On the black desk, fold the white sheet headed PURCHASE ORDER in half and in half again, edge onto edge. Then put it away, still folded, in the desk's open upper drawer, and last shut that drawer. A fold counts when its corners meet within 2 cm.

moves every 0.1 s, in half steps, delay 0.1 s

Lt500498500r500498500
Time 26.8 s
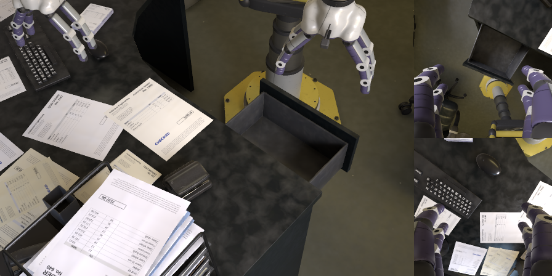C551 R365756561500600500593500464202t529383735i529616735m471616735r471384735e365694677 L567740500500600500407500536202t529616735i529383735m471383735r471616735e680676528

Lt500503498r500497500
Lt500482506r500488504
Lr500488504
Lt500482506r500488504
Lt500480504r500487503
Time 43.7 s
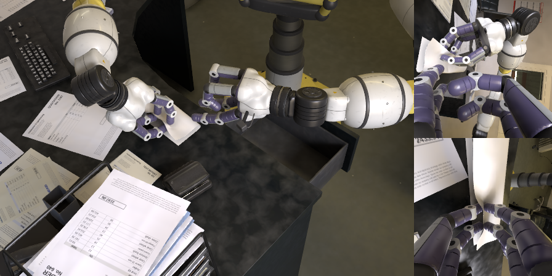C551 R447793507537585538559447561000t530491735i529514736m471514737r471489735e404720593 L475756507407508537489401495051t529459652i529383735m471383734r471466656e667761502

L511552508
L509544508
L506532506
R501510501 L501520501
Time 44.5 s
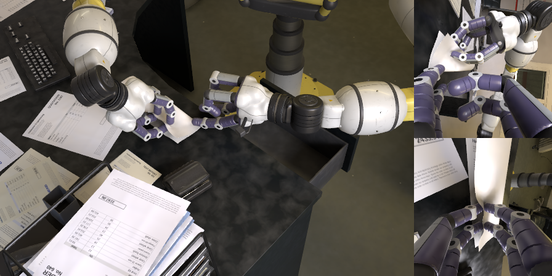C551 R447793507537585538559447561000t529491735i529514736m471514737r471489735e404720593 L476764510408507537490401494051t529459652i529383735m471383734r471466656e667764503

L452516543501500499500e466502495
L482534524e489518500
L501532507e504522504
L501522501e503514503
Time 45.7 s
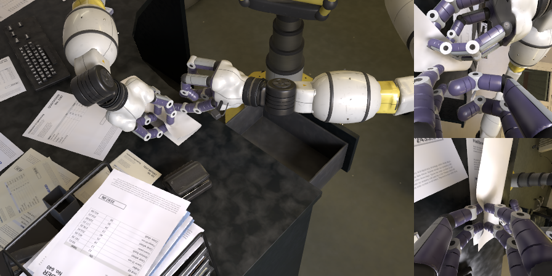C551 R447793507537585538559447561000t530491735i529514736m471514737r471489735e404720593 L460766525408508538489401494051t529459652i529383735m471383734r471466656e656763501

L499492501e500492500
L493472504e494476497
L466468526e469470495
L444484546e446478495
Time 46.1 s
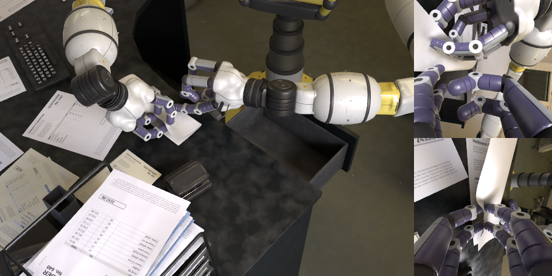C551 R447793507537585538559447561000t530491735i529514736m471514737r471489735e404720593 L460765525408508537489401494050t529459652i529384735m471383734r471466656e656763501

L451512544e455498498
L483532523e487520502
L501536504e503526503
L501522501e504516501
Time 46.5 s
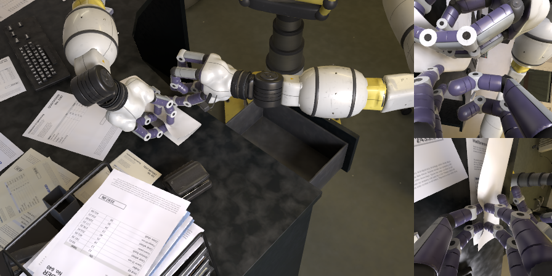C551 R447793507537585538559447561000t530491735i529514736m471514737r471489735e404720593 L453767533408508538489401494050t529459652i529384735m471383734r471466656e648763501

L500492500e499492499
L493470504e494474497
L466468526e467466496
L443484545e443472498
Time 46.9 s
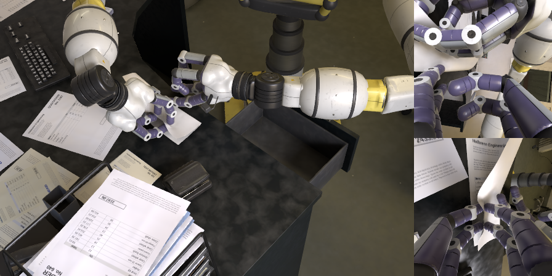C551 R447793507537585538559447561000t530491735i529514736m471514737r471489735e404720593 L452764533408508538489401494051t529459652i529383735m471383734r471466656e646760501

L451516544e452498501
L480532523e483520503
L502534507e503528503
L501522501e504518501
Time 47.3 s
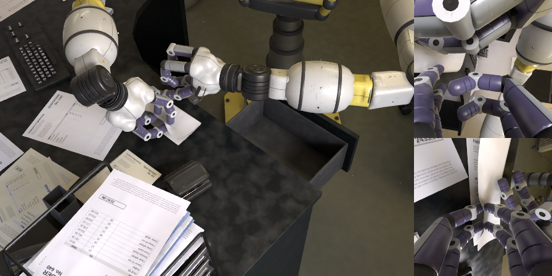C551 R447793507537585538559447561000t530491735i529514736m471514737r471489735e404720593 L445767540408508538489401494050t529459652i529384735m471383734r471466656e640761501

L501494501e501492499
L493470504e494472497
Ri500476490 L466468526e467468499
L443484545e442472502
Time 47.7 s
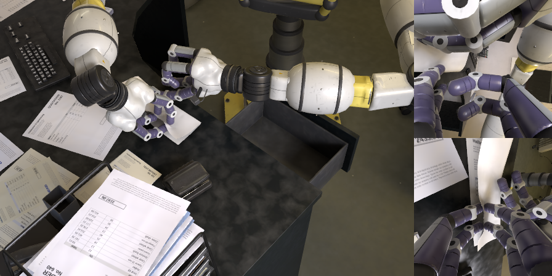C551 R447793507537585538559447561000t530491735i529514736m471514737r471489735e404720593 L444764541408507537489401494050t529459652i529383735m471383734r471466656e638758501

L451514544e448498505
L481532526e480516503
L501536507e501526501
L501522501e501520501
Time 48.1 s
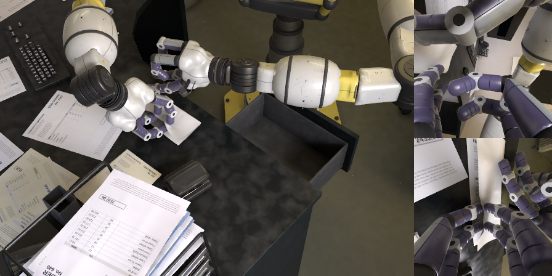C551 R447793507537585538559447561000t530491735i529514736m471514737r471489735e404720593 L437767548408508538489401494050t529459652i529384735m471383734r471466656e632759501

L499492501e500494500
L493472504e496476499
L466470526e467468502
L444484546e439472508
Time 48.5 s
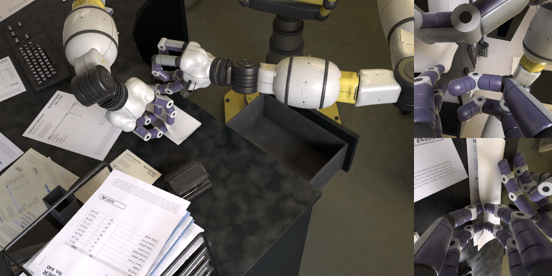C551 R447793507537585538559447561000t530491735i529514736m471514737r471489735e404720593 L436764549408508537489401494051t529459652i529383735m471383734r471466656e629756501

L452512546e451496508
L480532523e479518504
L501538504e501526501
L501520501e501520501
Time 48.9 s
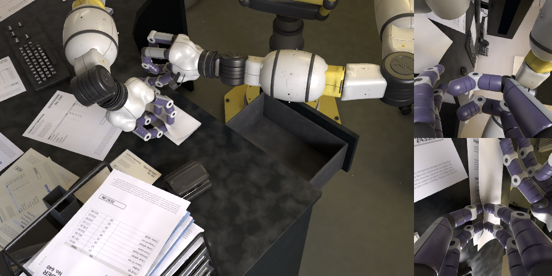C551 R447793507537585538559447561000t530491735i529514736m471514737r471490735e404720593 L429767556408508538489401494049t529459652i529385735m471383734r471466656e623757503

L499490501e497492500
L497470500e496472499
L499470501
L500486500
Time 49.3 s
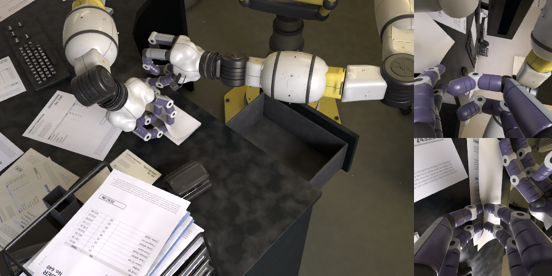C551 R447793507537585538559447561000t530491735i529514736m471514737r471489735e404720593 L429764556408508538489401494051t529459652i529383735m471383734r471466656e622753502

hold
hold
hold
L499500499
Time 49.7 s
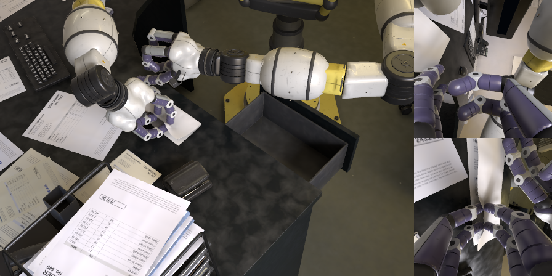C551 R447793507537585538559447561000t530491735i529514736m471514737r471489735e404720593 L429763556408508538489401494051t529459652i529383735m471383734r471466656e622753502

hold
L499500499
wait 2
L499500499
hold
L507486496
L524462490
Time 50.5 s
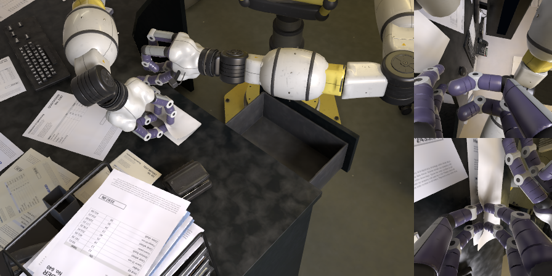C551 R447793507537585538559447561000t530491735i529514736m471514737r471490735e404720593 L429762556408508538489401494051t529459652i529383735m471383734r471466656e623753502

L551446471497502500500
L573452448496508499500
R499510501500506500500 L585468427494512497500
R496510504501516499500 L590484417494514497500
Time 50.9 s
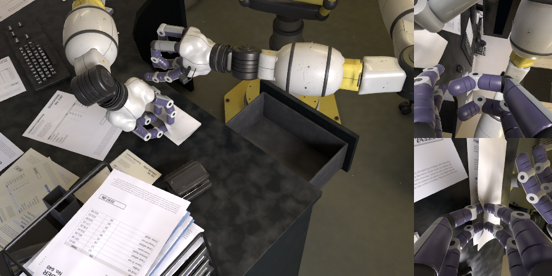C551 R447793507537585537560447560000t530491735i529514736m471514737r471490735e403720593 L442753547409509540488401496051t529459652i529383735m471383734r471466656e636747500

R489510509501528499500 L591488415493516499500e578524498
R486510511500540500500 L592492414493516499500e568522499
R483510514499546499500 L591490418494516500500e565520502
R482510516500546497500 L590494420494516497500
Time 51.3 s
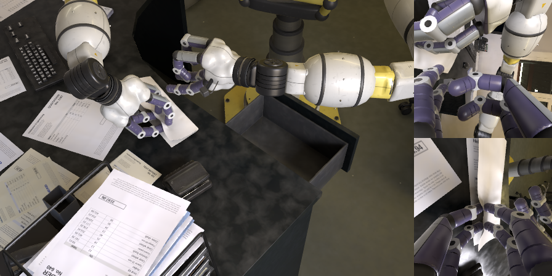C551 R446793509544585527573448544000t529491735i529514736m471514737r471490735e393718603 L462751530413513547487401502051t529459652i529383735m471383734r471466656e652750500

R480510514500546497500 L591492415494516497500
R485510516500546497500 L590492417494516497500
R485510516500546497500 L575494411494518497500
R485510516500546497500 L554494399494522497500e472498498
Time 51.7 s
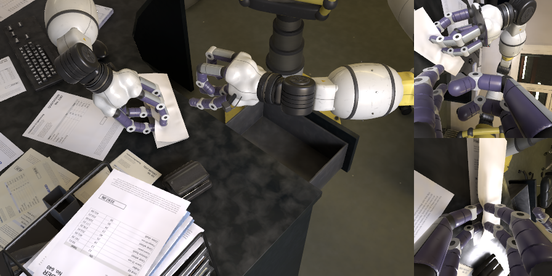C551 R443793510550585513582448522000t529491735i529514736m471514737r471490735e384717613 L478749516417516553486401507051t529459652i529383735m471383734r471466656e660751501

R485510516500546497500 L517496397496524499500e422492494
R485510516500544497500 L475498408499522499500e375490493
R486510517500542497500e461488574 L450502426501518499500e359490499
R486510517500544497500 L446504441501516499500
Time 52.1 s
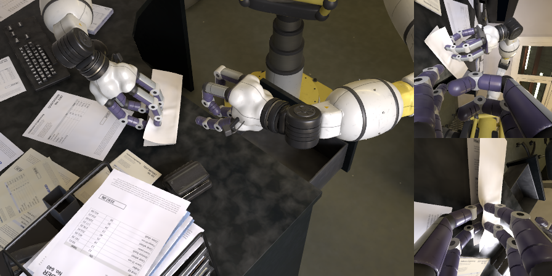C551 R441793512552585497585447495000t529491735i529514736m471514737r471490735e374715628 L480748496425518564486402511051t529459652i529383735m471383734r471466656e649750500

R489510517500546500500 L461502459500510500500
R489510517500546500500 L479502482
R489510517500544500500
R489510517500544497500 L499502499
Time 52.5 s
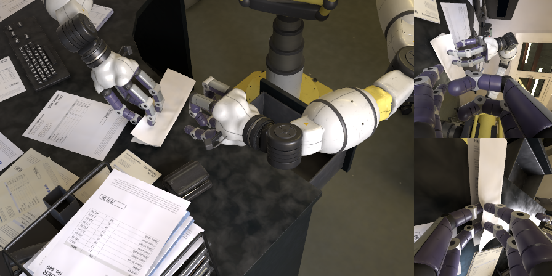C551 R438793514548585478578447466000t529491735i529514737m471514737r471490735e367710646 L474748490430517569487402511051t529459652i529383735m471383734r471466656e627749501

R489510514501542499500 L487502504
R492508514500538500500 L466506515
R493508513500534500500 L438510529
R493510510500526500500e500476528 L414512539
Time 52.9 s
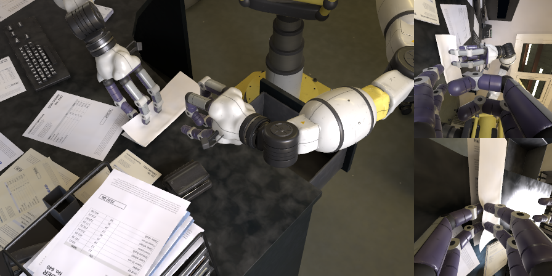C551 R436793516541584466565446446000t529492735i529515737m471514737r471490735e365706656 L468749492430518569487402512051t529459652i529383735m471383734r471466656e623749502

R494508506503518500500 L403512542
L402514544
R497510503 L411522539e435498518
R497508503500500500500 L428536531e451508516
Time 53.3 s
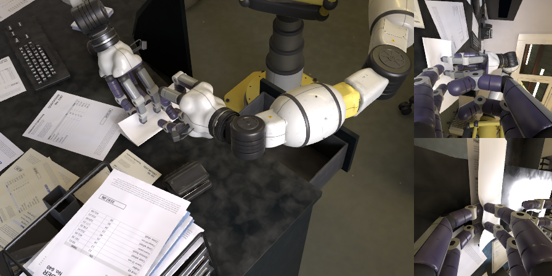C551 R435793516538585463561447441000t529491735i529515737m471514737r471490735e366703658 L451751500430518569487402512051t529459652i529383735m471383734r471466656e610750505

L452548518
L475558506
R500508500 L490556499
L497550497
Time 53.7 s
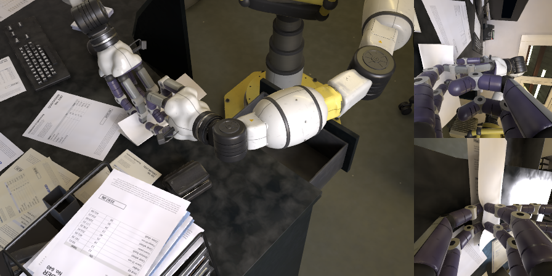C551 R435793517538584462560446441000t529491735i529515737m471514737r471490735e365703658 L442762504430517569487402512051t529459652i529383735m471383734r471466656e601755508

L499542499
L500532500
L500524500
R500502500
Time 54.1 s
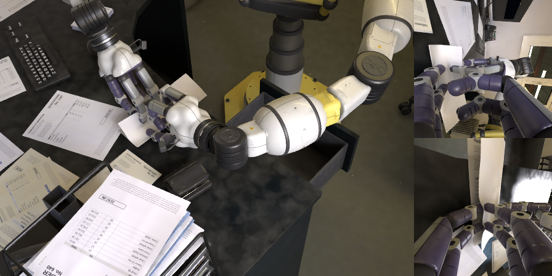C551 R435793517538584463560447441000t529491735i529514737m471514737r471490735e365703658 L443768504429517568487402512047t529459652i529387736m471387736r471466656e602758508

R500500500
hold
hold
hold
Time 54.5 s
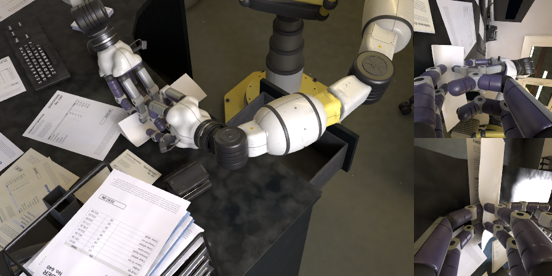C551 R435793517538585463560447441000t529491735i529514737m471514737r471490735e365703658 L442769504429518568486402512045t529459652i529389737m471389736r471466656e602758508

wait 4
R497498503t500509495i500479491m500479491r500517492
R496496504t500496498i500494495m500495495r500502496
R496494504t500480500i500513498m500513498r500483499
R496494504t500475500i500521498m500522498r500476499
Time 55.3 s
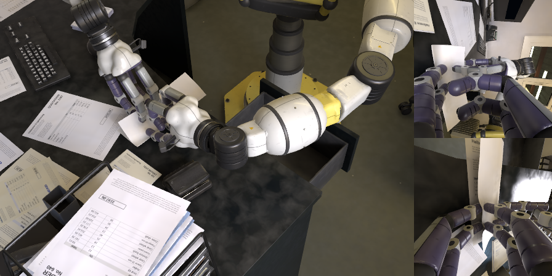C551 R435793517538585463560447441003t529485734i529513734m471514734r471487733e365703659 L442769504429518568487402512044t529459652i529390737m471389736r471466656e602758508

R494492503t500478501i500523501m500523500r500475501
R493492504t500482501i500513500m500513500r500487500
R492476506t500486502i500504500m500504500r500492501 L500508497
R490454510501498501500t500488502r500495501
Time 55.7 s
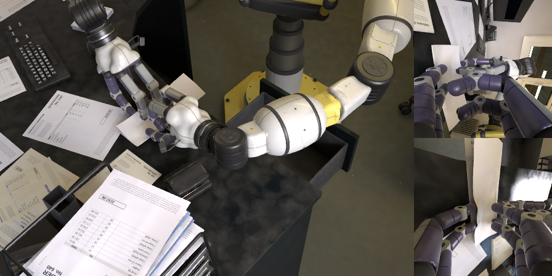C551 R434790518538585463560447441043t529466733i529535734m471536734r471466734e365703660 L442769504429517568487402511044t529459652i529390737m471389736r471466656e602759508

R495426514501492507500t500497501r500499501
R504416518506484514500t500504500r500501500
R519432518510472524500t500506500r500502500
R533454518513462532500t500505500
